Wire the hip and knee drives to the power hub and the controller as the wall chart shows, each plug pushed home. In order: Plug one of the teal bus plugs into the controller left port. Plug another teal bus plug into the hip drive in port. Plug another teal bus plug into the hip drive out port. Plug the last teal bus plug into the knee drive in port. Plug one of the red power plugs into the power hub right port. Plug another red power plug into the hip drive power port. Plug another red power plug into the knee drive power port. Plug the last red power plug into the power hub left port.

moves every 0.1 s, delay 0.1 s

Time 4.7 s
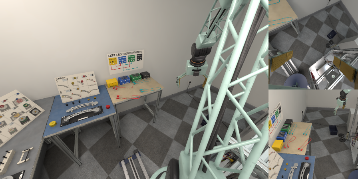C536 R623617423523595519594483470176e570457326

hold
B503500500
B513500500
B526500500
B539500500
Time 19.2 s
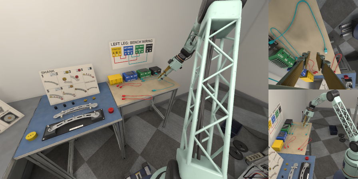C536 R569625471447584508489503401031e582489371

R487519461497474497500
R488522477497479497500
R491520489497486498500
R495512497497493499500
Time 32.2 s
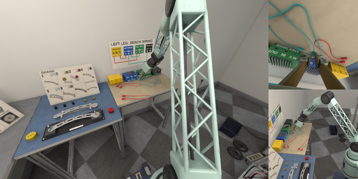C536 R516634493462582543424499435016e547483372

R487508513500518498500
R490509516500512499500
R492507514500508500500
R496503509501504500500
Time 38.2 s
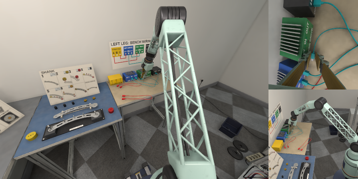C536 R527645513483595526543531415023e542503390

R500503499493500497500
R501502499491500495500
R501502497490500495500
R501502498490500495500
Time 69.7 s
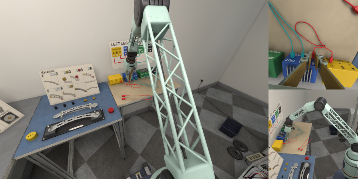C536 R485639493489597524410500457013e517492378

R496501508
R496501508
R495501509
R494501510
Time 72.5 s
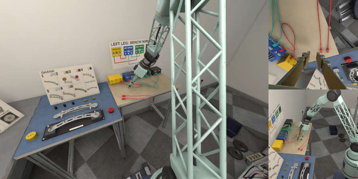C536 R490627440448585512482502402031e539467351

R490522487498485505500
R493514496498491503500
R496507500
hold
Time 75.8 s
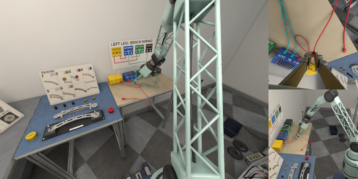C536 R505630464447580527452498412013e546475361

R541503550502520499500
R541506550502520499500
R540508550503521499500
R538510552503522499500
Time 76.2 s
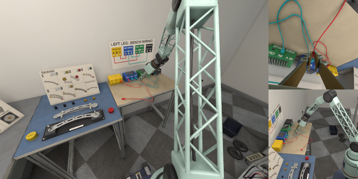C536 R520631482454580538433497426013e552479367

R533510551503521498500
R520512546502519498500
R506512538502516498500
R497510528503512498500
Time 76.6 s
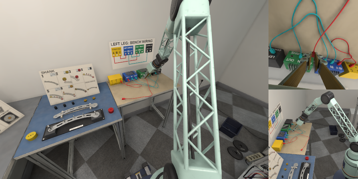C536 R533636504467580550414497448013e554487375

R494508519503509498500
R495504510
hold
hold
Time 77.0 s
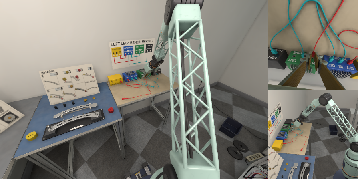C536 R532639511475580555409500458013e549490379

hold
hold
hold
R498500502
R496500505
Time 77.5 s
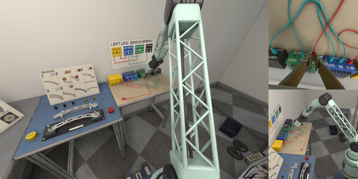C536 R531639511474580555410500457013e549490379

R496501507
R496501507
R497500506
R497499506
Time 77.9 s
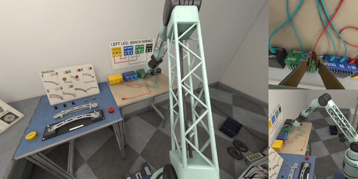C536 R530639513474580555410500457013e548492380

R496501508500500501500
R496500508
R495500509
R495501510
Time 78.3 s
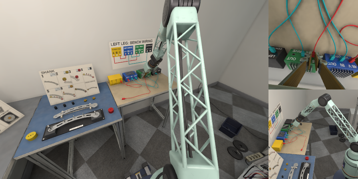C536 R529639514474580554410499457013e548492381

R495501510
hold
hold
hold
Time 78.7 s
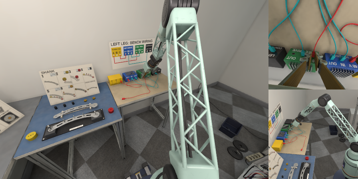C536 R529639515474580554409500458013e547493382

R497501505501500500518
R497501503
R498501502
R501500498
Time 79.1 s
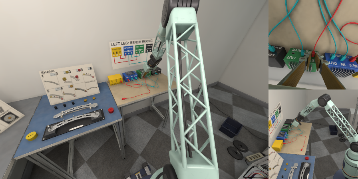C536 R529639515475580554409500458026e547493382

R504494492500495500500
R506485482499490500500
R505477468498484499500
R498475456497480499500
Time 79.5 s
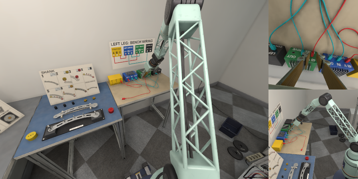C536 R530635511470580552413500450031e549491379

R487478447497479499500
R477484444497479499500
R470489443496479498500
R468490442495479498500
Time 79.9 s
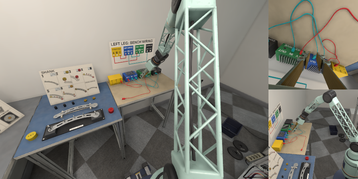C536 R524627489460582541431502428031e552481368

R467492442495479498500
R467494442496478498500
R468495443496478498500
R468496443496478498500
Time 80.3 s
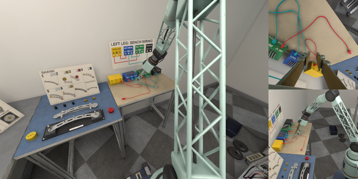C536 R511624466454585526454502411031e548473359

R468499442496477498500
R468501442496477497500
R468503443496477497500
R468505444497477497500
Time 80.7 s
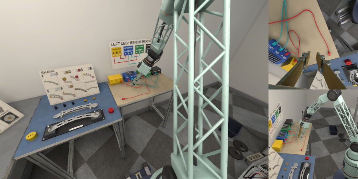C536 R498624443452587511482502402031e542467351

R470512451497477497500
R473518460498477497500
R480522476498481498500
R488520488498487499500
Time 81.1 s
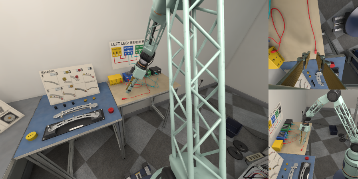C536 R487629424456590496513502401031e534466348

R495513497498493500500
R499505499
hold
hold
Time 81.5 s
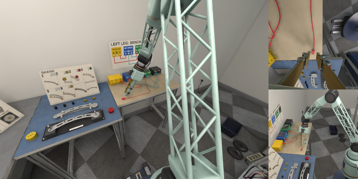C536 R484633423457590491521500402031e531469353

R496508499
R492517498
R489525498500499500500
R489524498
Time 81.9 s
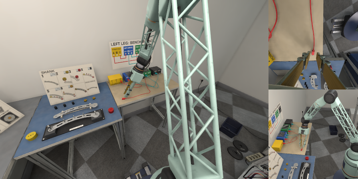C536 R482638422457590490521500402031e530471355

R490521499
R493515498
R497508499
R499502500500500500500
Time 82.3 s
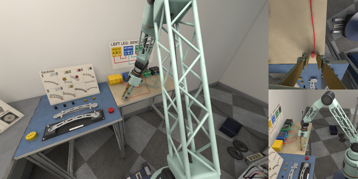C536 R479646422457590490522500402031e527475360

R500499500
R500500500500500500469
hold
hold
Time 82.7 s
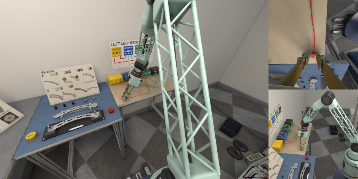C536 R479646422457590490522500402031e527475361

hold
hold
hold
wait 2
R500490500500504499500
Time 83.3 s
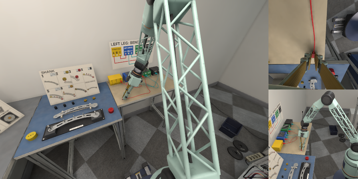C536 R479646422457590490522500402013e527475361

R499479502500509498500
R495469506501516497500
R489469514501521496500
R482475522500524495500
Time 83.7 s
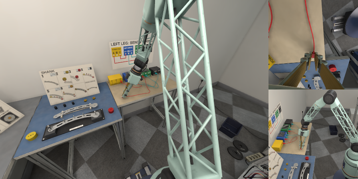C536 R478639423458591496510500400013e527470354

R477485530499525495500
R473493534500526496500
R472497535501527497500
R472500536502527499500
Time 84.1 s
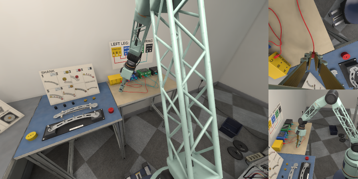C536 R469631434465593507475498403013e520468348

R471502537502528501500
R472504535503528503500
R473505534505527503500
R476507532506524504500
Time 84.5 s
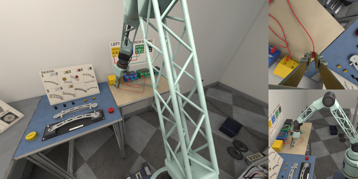C536 R458632449471594519440498420013e512472351

R479508528506520503500
R483507525506518503500
R485508524505516502500
R486510524504514502500
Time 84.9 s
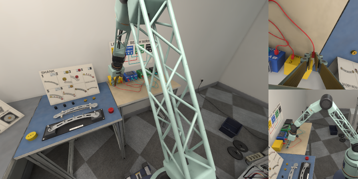C536 R449635461476591533419499442013e504476355

R489510521504511501500
R492509517504508501500
R496505510503505501500
hold
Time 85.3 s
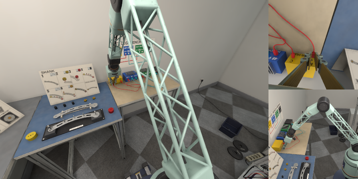C536 R444638469480589540410500456013e498481358

hold
R500500500
hold
R499501502
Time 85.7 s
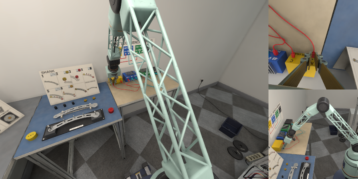C536 R444639470480589542409500458013e497481359

R499500505
R498500506
R497500506
R497500506
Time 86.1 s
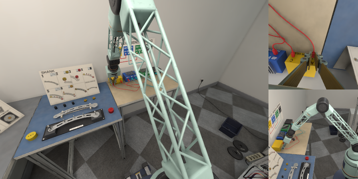C536 R443639472480589541409500458013e497482360

R497500506
R497501507
R497500508
R496501509
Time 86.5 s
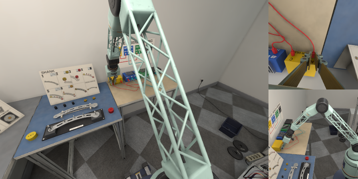C536 R442639473481589541409500458013e496484361

R495501510
R495501510
hold
R497501507
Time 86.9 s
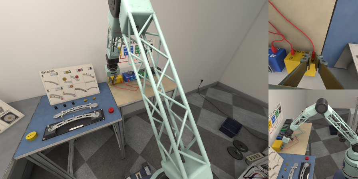C536 R441639475481590540409500458013e496485362

hold
R497501507502500501518
R498501506
R498501504
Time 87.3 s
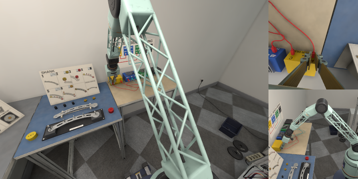C536 R441639475481590540409500458013e496485362

R499501503
R500501500
R503495495
R506486488
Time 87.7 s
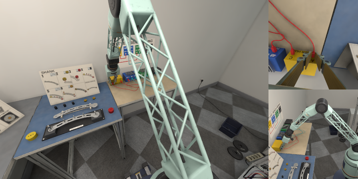C536 R442639475480589541409500457029e496484362

R512473480
R518463475
R527458474
R534456476
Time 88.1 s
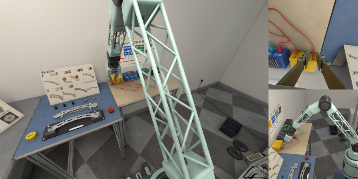C536 R446629468480588543409500458031e501476353

R538459479
R538464481
R532472485
R523481489
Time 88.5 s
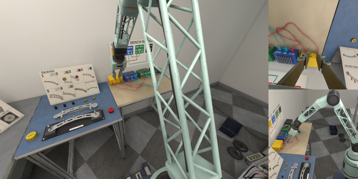C536 R461612459479588543409500458031e513463338

R512491494
R505497498
hold
hold
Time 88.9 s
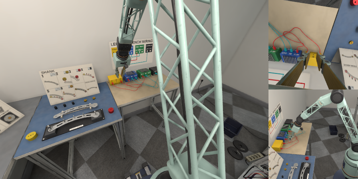C536 R467607456480588542410499457031e517460333

hold
hold
hold
hold
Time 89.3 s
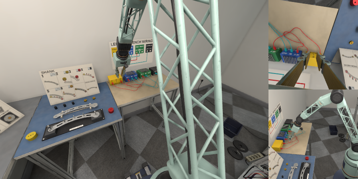C536 R467607456480589542409500458031e517460333

hold
hold
hold
hold
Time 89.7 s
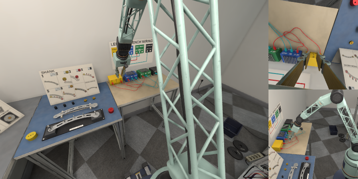C536 R467607456480589542409500458031e517460333

hold
hold
hold
hold
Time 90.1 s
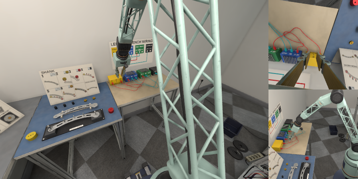C536 R467607456480589542409500458031e517460333

done
